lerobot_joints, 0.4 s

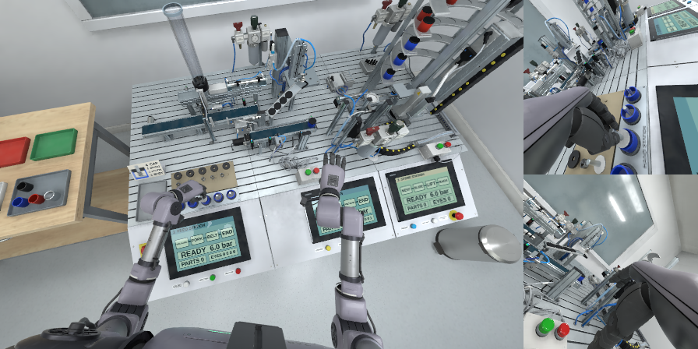R joints -9 6 115 164 35 -167, 523 -217 210, 56 -21 -80, 82 -2 57, 96, tips 15 -12 123, 26 105 124, 5 106 125, -16 106 122, -40 102 103. L joints -14 20 110 40 -61 -33, 388 297 83, 2 -2 -100, -81 58 -3, 3, tips 14 -36 124, 21 -54 126, 5 -54 125, -12 -41 60, -27 -38 54. Torso joints 599. Base. Camera 216 6 886, 36 4 -93, 11 -99 0
{"right_j1.pos": -8.8, "right_j2.pos": 5.6, "right_j3.pos": 114.5, "right_j4.pos": 163.7, "right_j5.pos": 35.3, "right_j6.pos": -167.5, "right_grip.pos": 100, "right_thumb_x.pos": 15.0, "right_thumb_y.pos": -12.0, "right_thumb_z.pos": 123.1, "right_index_x.pos": 25.9, "right_index_y.pos": 105.4, "right_index_z.pos": 124.4, "right_middle_x.pos": 5.0, "right_middle_y.pos": 106.2, "right_middle_z.pos": 125.3, "right_ring_x.pos": -16.1, "right_ring_y.pos": 106.2, "right_ring_z.pos": 121.7, "right_little_x.pos": -39.7, "right_little_y.pos": 102.0, "right_little_z.pos": 103.2, "left_j1.pos": -14.2, "left_j2.pos": 20.2, "left_j3.pos": 109.9, "left_j4.pos": 39.7, "left_j5.pos": -61.3, "left_j6.pos": -33.2, "left_grip.pos": 3, "left_thumb_x.pos": 14.4, "left_thumb_y.pos": -36.5, "left_thumb_z.pos": 124.2, "left_index_x.pos": 21.1, "left_index_y.pos": -54.4, "left_index_z.pos": 125.8, "left_middle_x.pos": 5.0, "left_middle_y.pos": -54.1, "left_middle_z.pos": 125.2, "left_ring_x.pos": -11.5, "left_ring_y.pos": -40.9, "left_ring_z.pos": 60.0, "left_little_x.pos": -27.3, "left_little_y.pos": -38.5, "left_little_z.pos": 54.4, "t1.pos": 598.6, "forward.pos": 0.0, "left.pos": 0.0, "turn_left.pos": 0.0}

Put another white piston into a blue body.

{"right_j1.pos": -8.8, "right_j2.pos": 5.6, "right_j3.pos": 114.5, "right_j4.pos": 163.7, "right_j5.pos": 35.3, "right_j6.pos": -167.5, "right_grip.pos": 100, "right_thumb_x.pos": 15.0, "right_thumb_y.pos": -11.9, "right_thumb_z.pos": 123.1, "right_index_x.pos": 25.9, "right_index_y.pos": 105.4, "right_index_z.pos": 124.4, "right_middle_x.pos": 5.0, "right_middle_y.pos": 106.2, "right_middle_z.pos": 125.3, "right_ring_x.pos": -16.1, "right_ring_y.pos": 106.2, "right_ring_z.pos": 121.8, "right_little_x.pos": -39.7, "right_little_y.pos": 102.0, "right_little_z.pos": 103.2, "left_j1.pos": -13.7, "left_j2.pos": 18.8, "left_j3.pos": 106.5, "left_j4.pos": 39.9, "left_j5.pos": -59.2, "left_j6.pos": -36.0, "left_grip.pos": 0, "left_thumb_x.pos": 15.4, "left_thumb_y.pos": -41.7, "left_thumb_z.pos": 123.1, "left_index_x.pos": 21.1, "left_index_y.pos": -50.0, "left_index_z.pos": 124.3, "left_middle_x.pos": 5.0, "left_middle_y.pos": -52.6, "left_middle_z.pos": 124.0, "left_ring_x.pos": -11.4, "left_ring_y.pos": -40.9, "left_ring_z.pos": 60.3, "left_little_x.pos": -27.3, "left_little_y.pos": -38.4, "left_little_z.pos": 54.7, "t1.pos": 598.6, "forward.pos": -0.1, "left.pos": 0.2, "turn_left.pos": 0.0}
